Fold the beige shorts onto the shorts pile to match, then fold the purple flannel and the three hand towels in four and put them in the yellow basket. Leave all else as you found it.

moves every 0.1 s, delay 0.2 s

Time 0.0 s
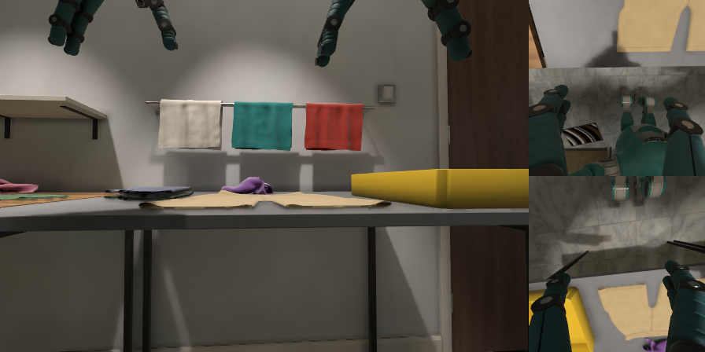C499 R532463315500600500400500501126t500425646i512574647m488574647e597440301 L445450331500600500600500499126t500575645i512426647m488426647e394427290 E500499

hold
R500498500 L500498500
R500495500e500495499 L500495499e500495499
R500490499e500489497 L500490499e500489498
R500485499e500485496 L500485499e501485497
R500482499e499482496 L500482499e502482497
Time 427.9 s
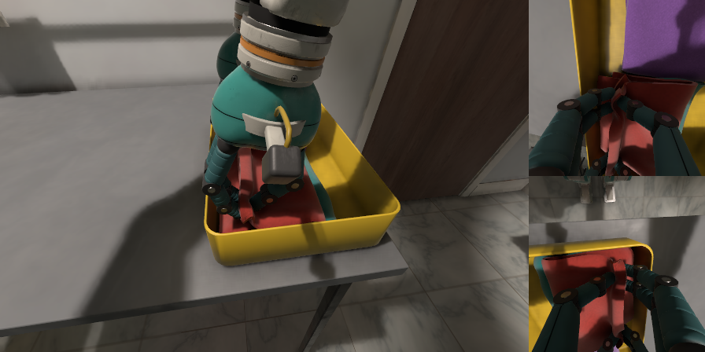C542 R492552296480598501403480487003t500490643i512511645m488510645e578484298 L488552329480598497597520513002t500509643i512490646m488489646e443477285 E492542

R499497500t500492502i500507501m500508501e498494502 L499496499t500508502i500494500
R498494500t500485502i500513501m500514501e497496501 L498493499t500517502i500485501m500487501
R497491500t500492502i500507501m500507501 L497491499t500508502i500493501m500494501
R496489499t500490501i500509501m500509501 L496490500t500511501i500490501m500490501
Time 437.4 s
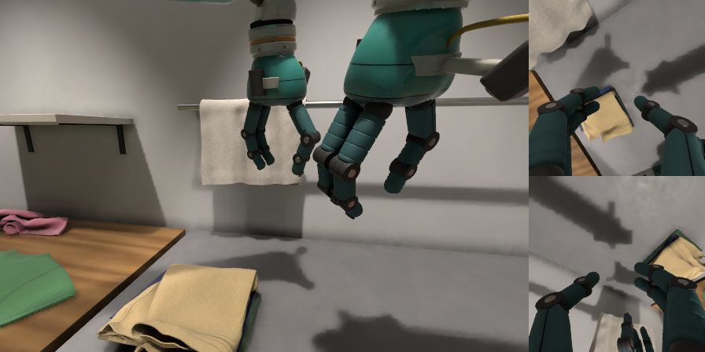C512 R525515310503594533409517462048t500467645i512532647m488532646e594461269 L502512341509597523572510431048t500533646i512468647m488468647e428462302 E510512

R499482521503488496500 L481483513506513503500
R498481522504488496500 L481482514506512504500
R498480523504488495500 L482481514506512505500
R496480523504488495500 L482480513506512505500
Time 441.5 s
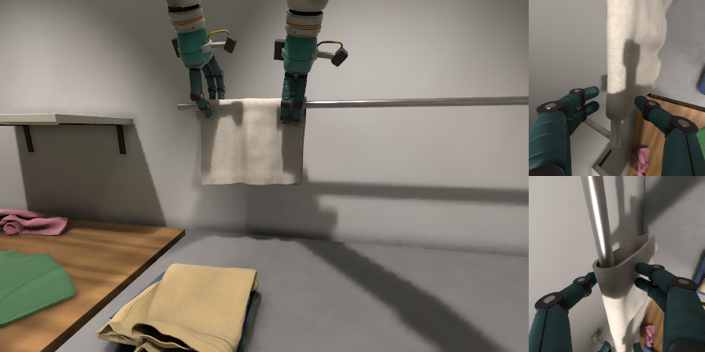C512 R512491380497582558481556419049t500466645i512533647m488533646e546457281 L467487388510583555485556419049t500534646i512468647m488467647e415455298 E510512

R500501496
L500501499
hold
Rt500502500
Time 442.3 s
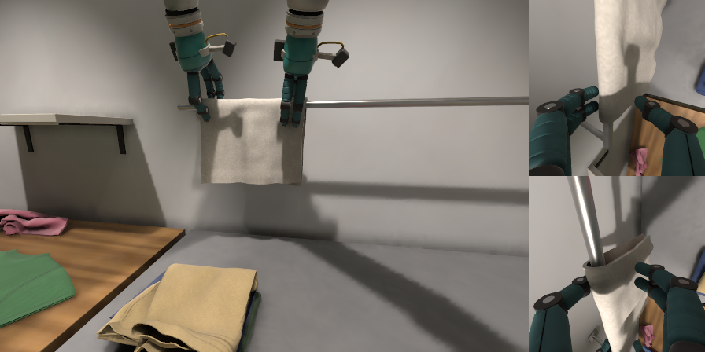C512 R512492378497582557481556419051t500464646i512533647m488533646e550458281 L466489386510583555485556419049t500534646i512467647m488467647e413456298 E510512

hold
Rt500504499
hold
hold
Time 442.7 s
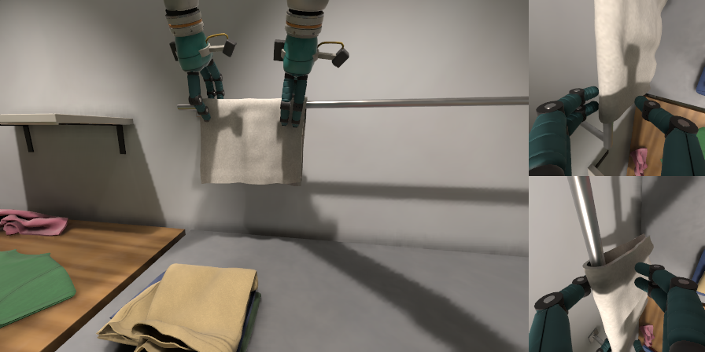C512 R512492378497582557481556419051t500465646i512533647m488533646e550458281 L466489386510583555485556419049t500534646i512467647m488467647e413456298 E510512

hold
R498498498t500504499 L500500499
R497497498 L500500499499500499500
R498496498
R498495497 L500499498
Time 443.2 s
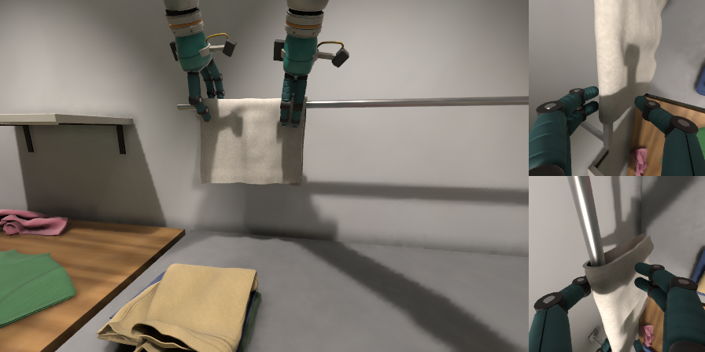C512 R512492378497582557481556419050t500465646i512533647m488533646e550457281 L467489386510583555485556419049t500534646i512467647m488467647e413456298 E510512

R499495497t500505499e500493499
R499496497 L500498498
R500496497
R500498497t500505500 L499500499
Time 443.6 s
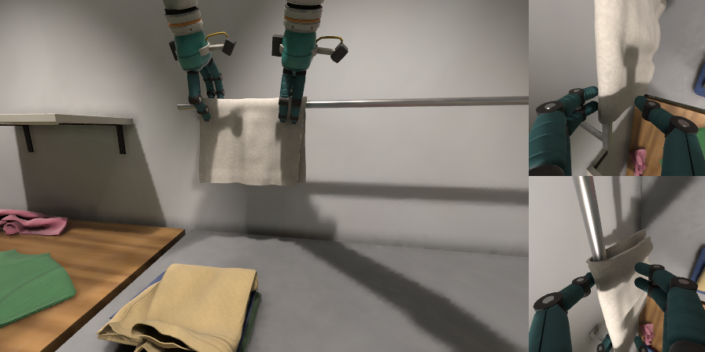C512 R511490377497582557481556419051t500465645i512533647m488533646e550456280 L467488385511583554485556418050t500534646i512467647m488467647e413456298 E510512

R500498497
R500499498
Rt500506499 L500499499
Li500500499
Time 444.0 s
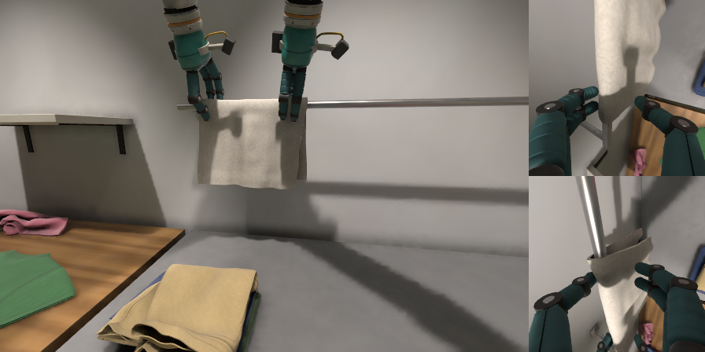C512 R511489376497582558481556419051t500465646i512533647m488533646e551455280 L466488385511583554485555418050t500534646i512467647m488467647e412456297 E510512

Rt500506499 Li500501499
hold
Rt500506499
L499499499
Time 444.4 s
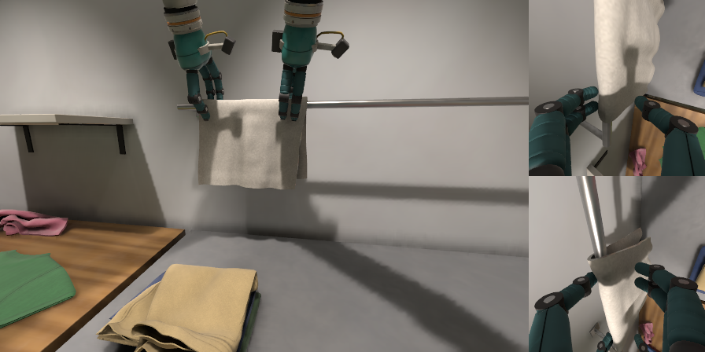C512 R511489376497582558481556420050t500465646i512533647m488533646e551455280 L466488385511583554485555418050t500534646i512467646m488467647e412455297 E510512

hold
L500499500
hold
R500501499499501500500t500506499
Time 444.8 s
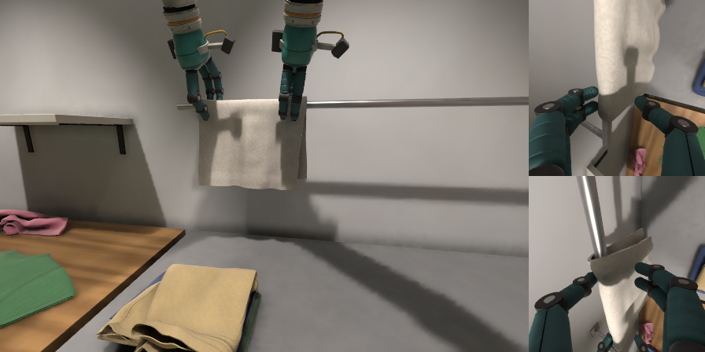C512 R511489376497582558481556420050t500466646i512533647m488533646e551455280 L466488385511583554485555418050t500534646i512467646m488467647e412455297 E510512

hold
hold
hold
hold
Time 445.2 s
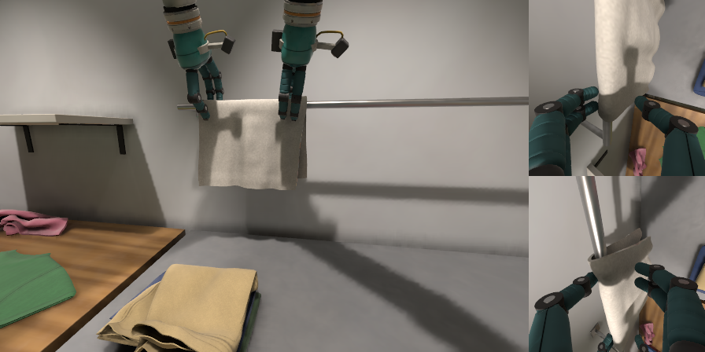C512 R511489376498582557480556419050t500466645i512533647m488533646e550455280 L466488385511583554485555418050t500534646i512467646m488467647e412455297 E510512

hold
hold
hold
hold
hold
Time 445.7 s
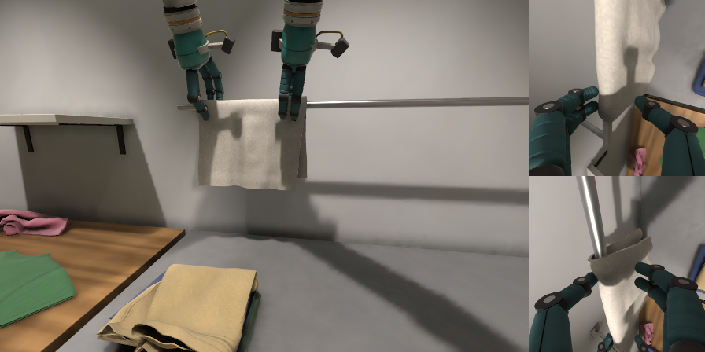C512 R511489376498582557480556419050t500466645i512533647m488533646e550455280 L466488385511583554485555418050t500534646i512467646m488467647e412455297 E510512

hold
hold
hold
hold
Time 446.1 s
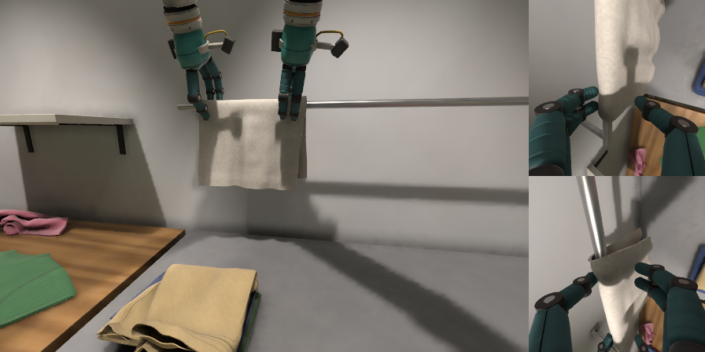C512 R511488376498582557480556419050t500466645i512533647m488533646e550455280 L466488385511583554485555418050t500534646i512467646m488467647e412455297 E510512

hold
hold
hold
hold
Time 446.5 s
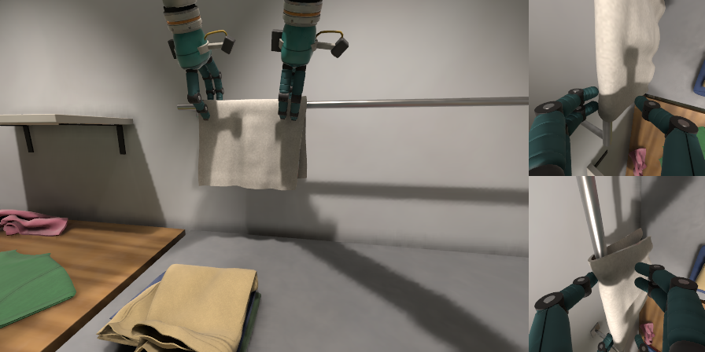C512 R511488376498582557480556420050t500466645i512533647m488533646e550455280 L466488385511583554485555418050t500534646i512467646m488467647e412455297 E510512

hold
hold
hold
hold
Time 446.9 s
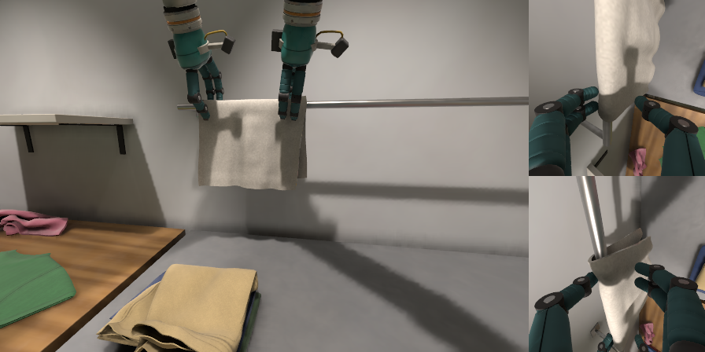C512 R511488376498582557480556420050t500466645i512533647m488533646e550455280 L466488385511583554485555418050t500534646i512467646m488467647e412455297 E510512

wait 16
Rt500505500
hold
hold
Rt500505499
hold
R500502500t500503499i500497500m500497500 Lt500497500i500503501m500504500
R500501502t500505499 L501499501t500496499i500502500m500503499
R501501503t500501500i500497500 L501499503501500501500t500497500i500503501m500504500
R501501504i500495500m500495500 L502499503t500495500i500505500m500505500
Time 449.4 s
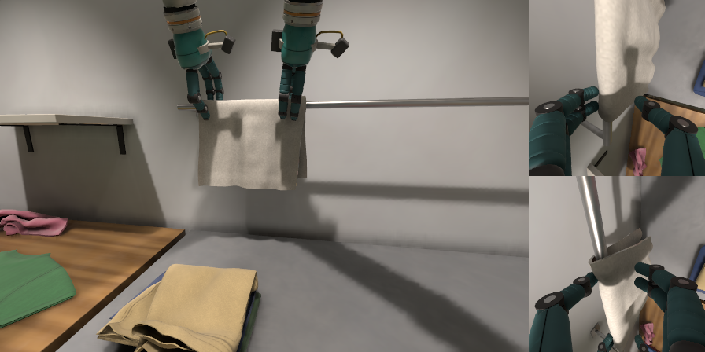C512 R511489377498582557480556419049t500466645i512532647m488532646e550455280 L466488385511583554485556418048t500533646i512468647m488468647e412455297 E510512

R502500504t500503500i500498500m500498500 L502499503t500495500i500505500m500505500
R501498504i500497500m500497500 L501498503t500495500i500506500m500505500
R501498504t500509500i500495500m500495500 L500498503t500495500i500505500m500505500
R501498503t500511500 L500498503t500495500i500505500m500505500
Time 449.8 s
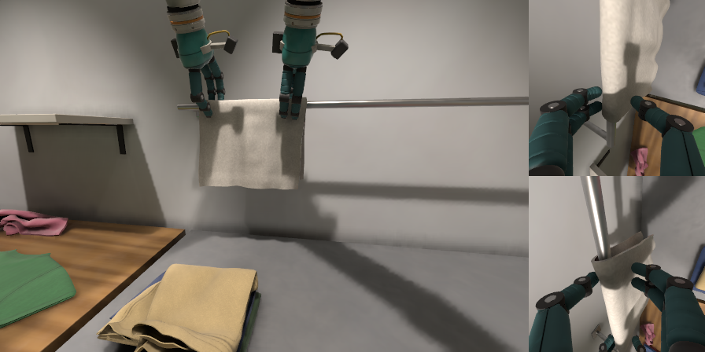C512 R512489378498582557480555419044t500467645i512528647m488528646e548455280 L467487386510583555484556419039t500528645i512472647m488472647e414455298 E510512

R501498503t500511500i500495500m500495500 L501498503t500495500i500505500m500505500
R501498503t500505500i500495500m500495500 L501499502t500495500i500505500m500505500
Rt500505500i500495500m500495500 L500500502t500495500i500505500m500505500
Rt500505500i500495500m500495500 Li500505500m500505500
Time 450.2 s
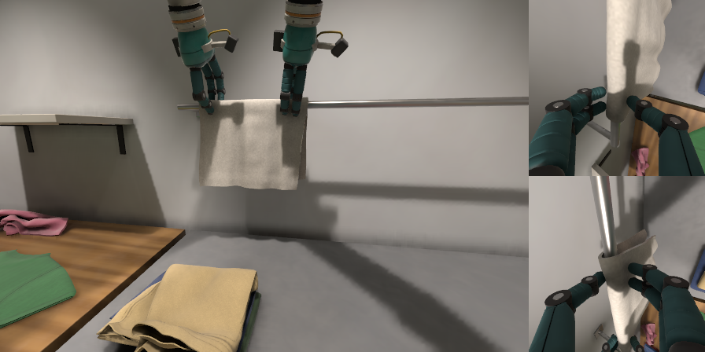C512 R512487380498582557480556419029t500477646i512523647m488523646e544455280 L467486387510583555485556419028t500522645i512477647m488478647e416455298 E510512

R501499500i500495500m500495500 Lt500497499i500502499m500502499
Rt500504498i500498499m500498499 L500501501t500492497i500505498m500505498
Rt500509497i500495498m500494498 Lt500488496i500508497m500508497
Rt500513495i500492497m500491497 Lt500488496
